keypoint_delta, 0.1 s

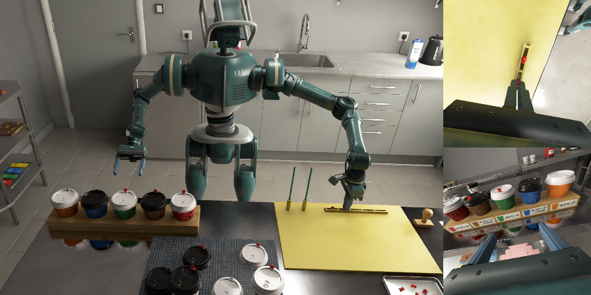R -355 814 1136, -2 37 -93, -100 0 2, 89. L 498 860 1007, 0 100 0, 1 0 100, 5. Base. Camera 898, 1 52 85, 100 -3 0

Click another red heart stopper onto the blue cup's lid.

L499500500500500496500500505 B500500500
